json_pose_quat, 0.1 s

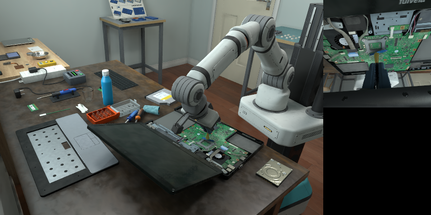R 569 201 75, -53 -21 -82, 36 -93 0, 5. Base. Camera 1002 771 546, -36 -79 -49, -91 40 2
{"arm": {"position": [0.569, 0.201, 0.075], "rotation": [0.056, 0.938, 0.174, -0.295], "gripper": 0.005}, "base": [0.000, 0.000, 0.000]}

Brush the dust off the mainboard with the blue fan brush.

{"arm": {"position": [0.551, 0.198, 0.074], "rotation": [0.054, 0.938, 0.175, -0.295], "gripper": 0.000}}
